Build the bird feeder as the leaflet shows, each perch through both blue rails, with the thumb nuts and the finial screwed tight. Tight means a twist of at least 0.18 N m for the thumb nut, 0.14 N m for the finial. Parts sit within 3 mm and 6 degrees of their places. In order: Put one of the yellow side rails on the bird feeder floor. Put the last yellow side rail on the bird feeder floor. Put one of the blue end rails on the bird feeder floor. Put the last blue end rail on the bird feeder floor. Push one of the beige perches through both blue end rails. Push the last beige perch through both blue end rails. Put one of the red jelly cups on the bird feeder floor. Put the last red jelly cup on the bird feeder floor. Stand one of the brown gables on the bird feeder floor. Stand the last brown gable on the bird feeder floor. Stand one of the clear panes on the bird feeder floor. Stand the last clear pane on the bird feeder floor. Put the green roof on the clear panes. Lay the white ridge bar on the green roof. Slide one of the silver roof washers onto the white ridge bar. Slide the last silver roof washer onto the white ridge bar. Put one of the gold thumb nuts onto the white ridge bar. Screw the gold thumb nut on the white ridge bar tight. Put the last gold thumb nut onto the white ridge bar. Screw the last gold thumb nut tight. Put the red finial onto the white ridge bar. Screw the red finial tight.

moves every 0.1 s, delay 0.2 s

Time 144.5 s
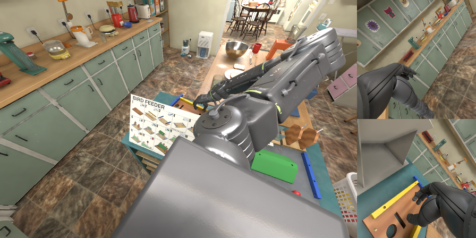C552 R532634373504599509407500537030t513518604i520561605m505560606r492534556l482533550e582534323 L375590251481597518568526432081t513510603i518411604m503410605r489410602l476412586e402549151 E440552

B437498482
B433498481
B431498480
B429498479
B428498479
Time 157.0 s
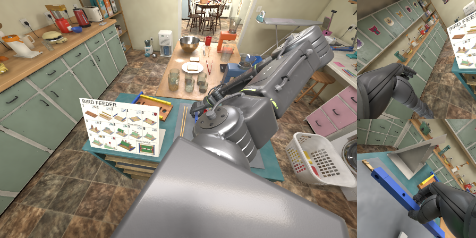C552 R526638363501600509400500507011t513525604i520549605m506549605r491536547l482535543e578534328 L375591252481597518569526432081t513510603i518411604m503410605r489410602l476412586e401549151 E440552

L500509499
R500498499e500502496 L500512498e500513500
Re500502494 L501514498e500516500
Re500504493 L501518498e500520500
Re499504493 L501520499e500522500
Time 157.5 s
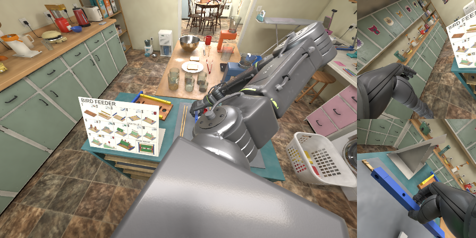C552 R526636363501600509400500507011t513525604i520549605m506549605r491536547l482535543e578532327 L375591252482597518569526432081t513510603i518411604m503410605r489410602l476412586e401549152 E440552

Re499504492 L500522499e500523500
Re499505491 L500524499e500525500
Re498505490 L500525499e500526500
Re498506490 L501525498e500526500
Rt502517494i498493497m498489494e498507490 L501525498e500526500
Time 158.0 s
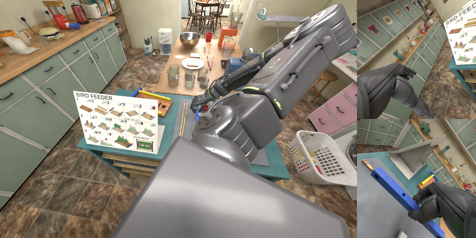C552 R526626363501600509400500507011t513525604i520549605m506549605r491536547l482535543e578524324 L375591252481597518569526432081t513510603i518411604m503410605r489410602l476412586e401549152 E440552

Re498507490 L501524498e500525500
Re498507490 L501522499e500523500
Re497507491 L501520499e500521500
R500500499e498506492 L500517499e500518501
Re498505494 L500515499e500515500
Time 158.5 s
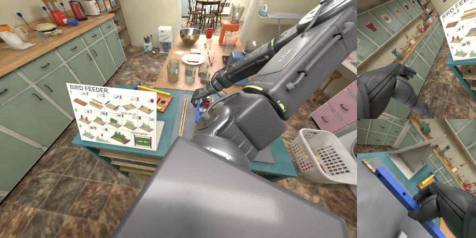C552 R526615363501600509400500507011t514525604i520549605m505548604r491536547l482535543e577516319 L375591252481597518569526432081t513510603i518411604m503410605r489410602l476412586e401550152 E440552

Re498504496 L500511499e500511500
R501501499 L501508499
hold
R501500499
hold
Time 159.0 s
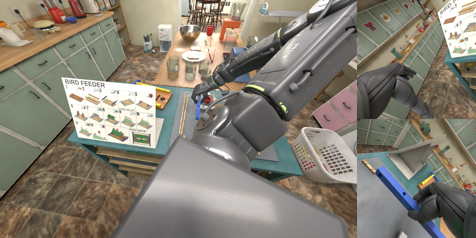C552 R526608363501600509400500507011t514525604i520549605m505548604r491536547l482535543e576511316 L375591252481597518569526432081t513510603i518411604m503410605r489410602l476412586e401549152 E440552

Rt500517494i499493498
hold
hold
R495500502500501500500
R488500507500503500500
